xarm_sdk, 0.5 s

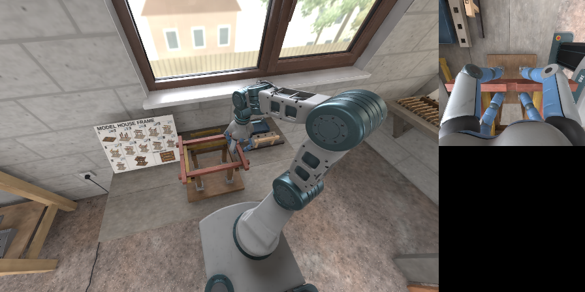R 417 -53 270, 0 0 -100, -70 71 0, 61, tips 0 -40 158, 40 0 158, 0 40 158, -39 0 157. Base. Head -14 52. Camera 13 144 822, 60 -15 -78, -25 -97 0
arm.set_servo_cartesian([417.3, -52.6, 269.6, -179.9, -0.1, -135.6])
arm.set_gripper_position(323)
arm.move_thumb(0.0, -40.4, 157.8)
arm.move_index(39.9, 0.0, 157.6)
arm.move_middle(0.0, 39.7, 157.5)
arm.move_ring(-39.4, 0.0, 157.4)
base.move(0.0, 0.0, 0.0)
head.move(-14.4, 51.7)

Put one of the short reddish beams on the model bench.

arm.set_servo_cartesian([417.3, -52.6, 269.7, -179.9, -0.1, -135.6])
arm.set_gripper_position(216)
arm.move_thumb(0.0, -28.5, 157.8)
arm.move_index(30.5, 0.0, 157.6)
arm.move_middle(0.0, 30.2, 157.5)
arm.move_ring(-30.0, 0.0, 157.4)
head.move(-14.5, 51.6)
